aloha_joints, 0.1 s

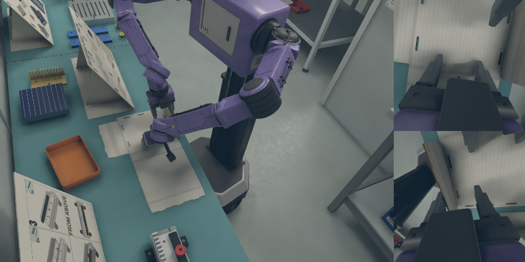R joints 93 13 67 100 -60 -79 30, 378 28 918, -13 3 -99, 96 -25 -13, 59. L joints 98 34 46 94 -34 -41 -68, 464 91 870, -12 -49 -86, -97 24 0, 66. Torso joints 833. Base. Camera 877 742 1820, -46 -47 -75, -78 61 10
[1.710, 0.592, 0.796, 1.647, -0.596, -0.720, -1.185, 0.71, 1.627, 0.224, 1.168, 1.744, -1.048, -1.372, 0.524, 0.63, 0.833, 0.000, 0.000, 0.000]

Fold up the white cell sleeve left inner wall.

[1.692, 0.586, 0.795, 1.635, -0.601, -0.711, -1.195, 0.70, 1.577, 0.235, 1.193, 1.637, -0.947, -1.407, 0.398, 0.63, 0.832, 0.000, 0.000, 0.000]
